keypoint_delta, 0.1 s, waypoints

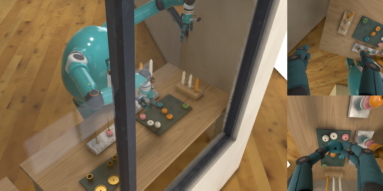R 30 1243 1306, 8 99 10, -80 0 61, 31, tips 0 -25 145, 12 26 147, -12 21 145. L 277 1037 1753, 0 100 0, -44 0 -90, 126, tips 0 75 145, 12 -74 147, -12 -74 147. Base. Camera 1432, 1 67 75, 100 -1 0

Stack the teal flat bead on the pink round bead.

R442480469486500514506500490t500509497i500491498m500497499 L501501500 B500500500
